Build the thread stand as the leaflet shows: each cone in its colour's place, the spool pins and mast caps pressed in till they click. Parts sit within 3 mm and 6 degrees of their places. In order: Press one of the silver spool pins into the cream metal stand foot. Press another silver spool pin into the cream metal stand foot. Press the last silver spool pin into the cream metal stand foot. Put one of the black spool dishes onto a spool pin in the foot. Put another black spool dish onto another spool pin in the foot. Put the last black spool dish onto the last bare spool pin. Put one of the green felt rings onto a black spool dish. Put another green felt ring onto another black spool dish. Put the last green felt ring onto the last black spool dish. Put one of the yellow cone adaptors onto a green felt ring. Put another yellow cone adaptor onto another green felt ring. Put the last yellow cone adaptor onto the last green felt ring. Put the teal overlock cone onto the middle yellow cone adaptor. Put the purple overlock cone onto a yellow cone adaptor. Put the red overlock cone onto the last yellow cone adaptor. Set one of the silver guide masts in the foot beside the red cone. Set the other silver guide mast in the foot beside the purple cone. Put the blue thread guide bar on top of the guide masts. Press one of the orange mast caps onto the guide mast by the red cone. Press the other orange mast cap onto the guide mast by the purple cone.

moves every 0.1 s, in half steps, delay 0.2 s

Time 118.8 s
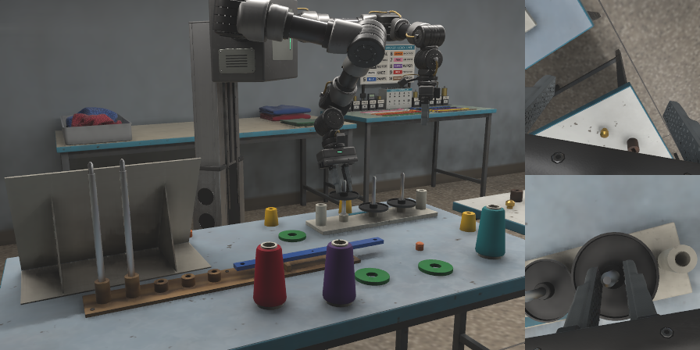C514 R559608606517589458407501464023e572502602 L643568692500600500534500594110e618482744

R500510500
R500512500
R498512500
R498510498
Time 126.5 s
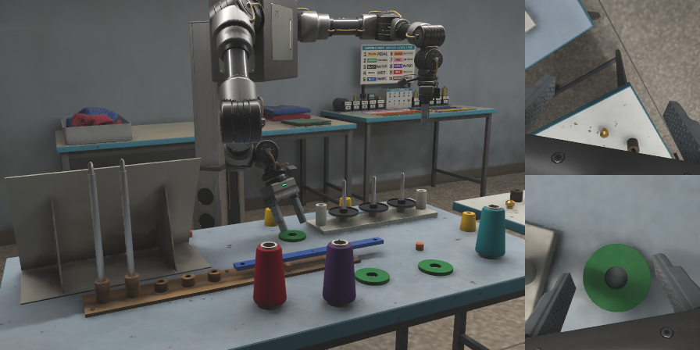C514 R521625583536589472437501422080e487547544 L642568692500600500534500594110e618482744

R500500500500500500516
R498506502e492500499
R498510502e486500498
R498510500e484500499
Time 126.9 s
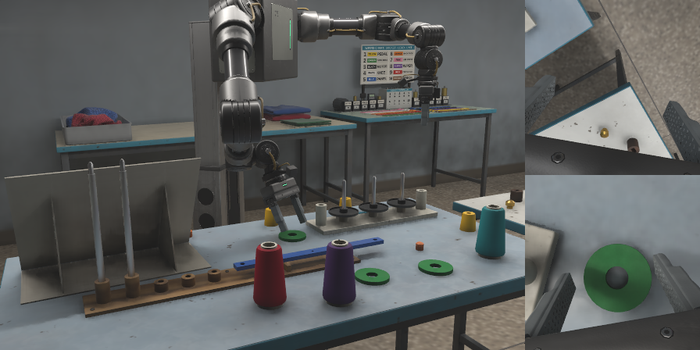C514 R521625583536589472437501422090e487547544 L643568692500600500534500594110e618482744

R496510501e484500499
R496510501e484500499
R498510500e483500497
R498512500e484500499
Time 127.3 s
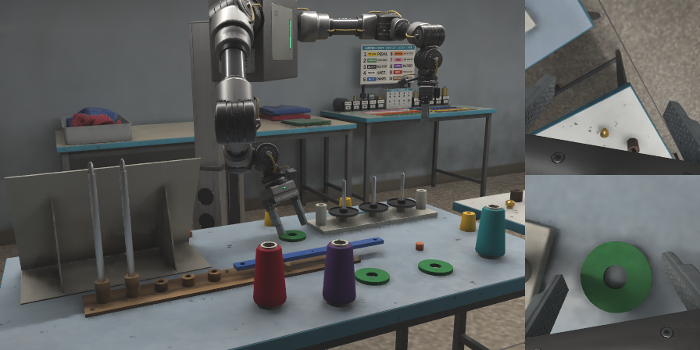C514 R520628583536589472437501422096e483547544 L643568692500600500534500594110e618482744

R498510500e488500500
R498510500e492498499
R500508500
R500506500
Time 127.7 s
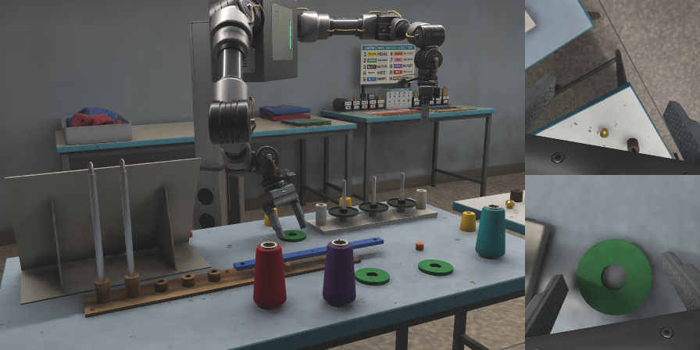C514 R520631583536589472437501422096e481547543 L643568692500600500534500594110e618482744

hold
R498502502
hold
R500504502
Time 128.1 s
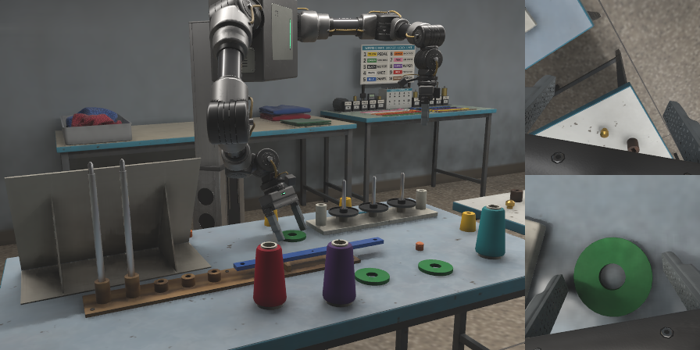C514 R520631583536589472437501422096e480547543 L643568692500600500534500594110e618482744

R500504502
hold
R500502500
R500504500
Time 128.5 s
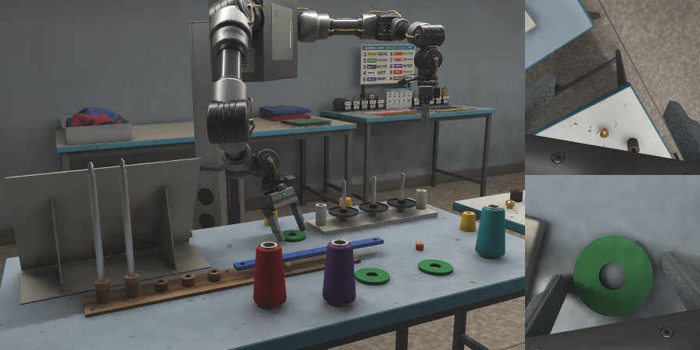C514 R520632583536589472437501422096e481547544 L643568692500600500534500594110e618482744

R500500500
hold
hold
hold
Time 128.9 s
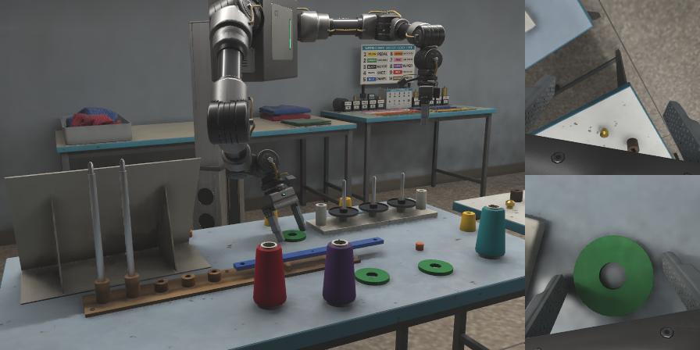C514 R520632583536589471437500422096e481547544 L643568692500600500534500594110e618482744

hold
hold
R498498500
hold
hold
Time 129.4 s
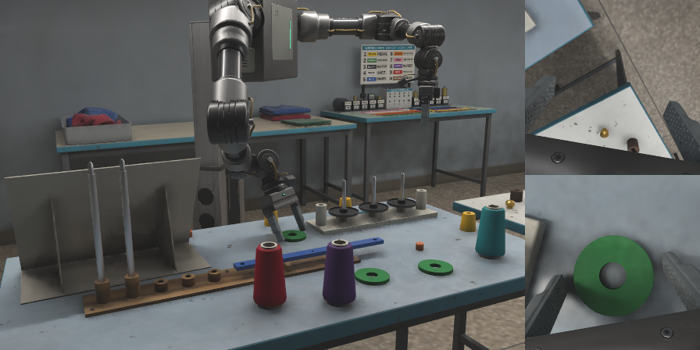C514 R520632583536589472437501422096e480547544 L643568692500600500534500594110e618482744

hold
R500498500500500500496
hold
R500500500500500500496
R500500500500500500496
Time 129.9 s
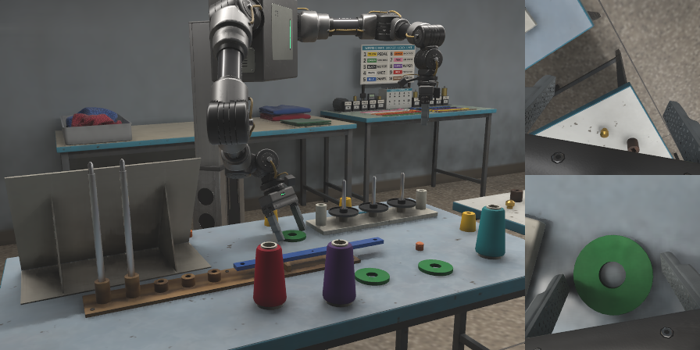C514 R520632583536589472437501422092e480547544 L643568692500600500534500594110e618482744

R500500500500500500496
R500500500500500500496
R500500500500500500496
R500500500500500500496
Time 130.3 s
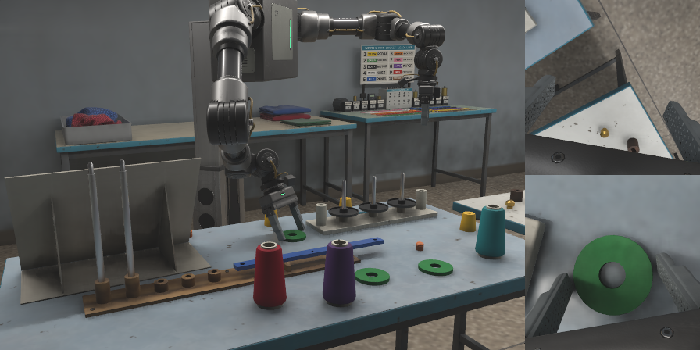C514 R520632583536589472437501422084e480547544 L643568692500600500534500594110e618482744

R500500500500500500496
R500500500500500500496
R500500500500500500496
R500500500500500500496
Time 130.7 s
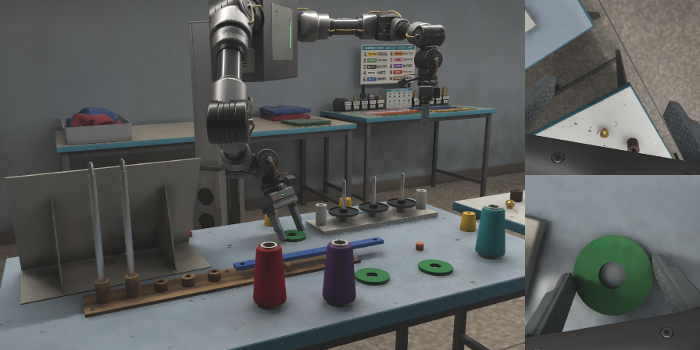C514 R520632583536589472437501422076e480547544 L643568692500600500534500594110e618482744

R500500500500500500496
R500500500500500500496
hold
R500500500500500500496
hold
R500500500500500500505
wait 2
